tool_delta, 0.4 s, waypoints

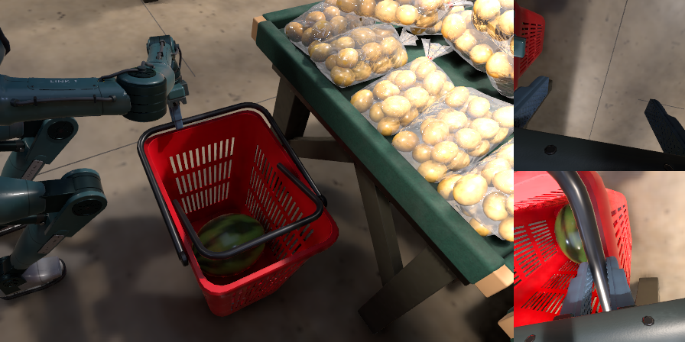R -141 781 742, 16 94 -31, -43 35 83, 18. L -320 432 975, 0 100 0, -51 0 86, 110. Camera 1271, 9 79 60, 99 -11 0

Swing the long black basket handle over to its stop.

R500486476496500500496
